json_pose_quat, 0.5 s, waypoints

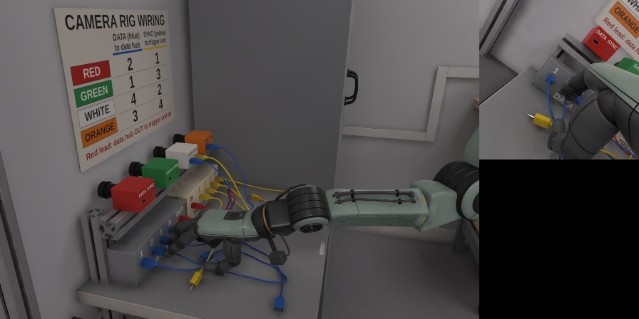R 631 475 28, 41 13 -90, 86 29 43, 65, tips 23 41 128, 27 126 149, 5 126 150, -13 48 78. Camera 197 963 512, 53 -77 -36, -83 -56 0
{"arm": {"position": [0.631, 0.475, 0.028], "rotation": [0.132, 0.571, 0.791, 0.176], "gripper": 0.065, "thumb": [0.023, 0.041, 0.128], "index": [0.027, 0.126, 0.149], "middle": [0.005, 0.126, 0.150], "ring": [-0.013, 0.048, 0.078]}}

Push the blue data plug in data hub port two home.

{"arm": {"position": [0.642, 0.481, 0.028], "thumb": [0.022, 0.042, 0.128], "index": [0.027, 0.129, 0.147]}}
